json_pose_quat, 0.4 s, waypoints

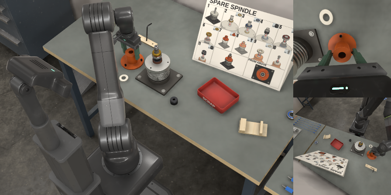R 473 298 53, 0 0 -100, 1 100 0, 68. Base. Camera -405 -671 1349, 43 45 -78, 64 -77 -9
{"arm": {"position": [0.473, 0.298, 0.053], "rotation": [0.001, 0.003, 1.000, -0.002], "gripper": 0.068}, "base": [0.000, 0.000, 0.000]}

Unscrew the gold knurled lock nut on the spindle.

{"arm": {"position": [0.472, 0.276, 0.130], "rotation": [0.001, 0.214, 0.977, -0.001], "gripper": 0.066}}
